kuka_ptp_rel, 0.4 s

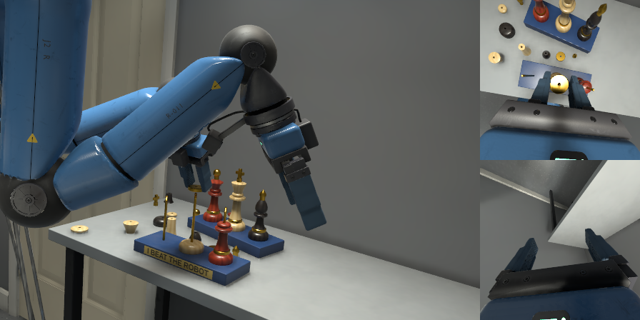R joints 26 -10 144 0 -107 4, 375 -358 281, 41 -20 -89, 49 87 3, 94. L joints -30 0 116 -23 -98 -132, 469 87 193, 43 19 -88, 41 -91 0, 36. Torso joints 784. Base. Camera -95 -835 467, 58 79 -19, 81 -57 10

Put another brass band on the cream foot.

L: PTP_REL {A1 -0.12, A2 -0.50, A3 -0.91, A4 0.03, A5 1.27, A6 0.65}
L: GRIP(27.0)
